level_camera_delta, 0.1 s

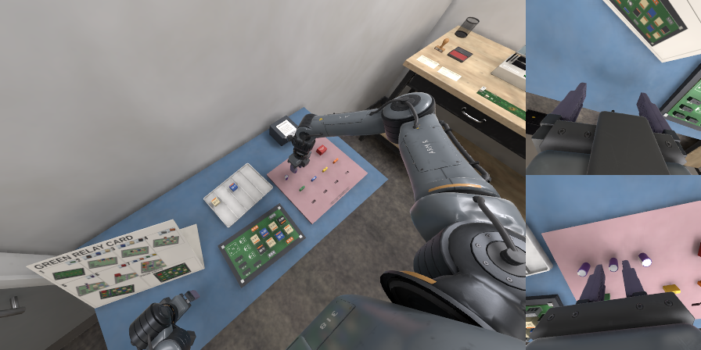R 161 818 437, 0 100 0, 77 0 64, 33. L -268 778 -124, 0 100 0, 68 0 74, 94. Base. Camera 1738, 0 90 43, 100 0 0

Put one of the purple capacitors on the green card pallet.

R500505499 L500500500 B500500500
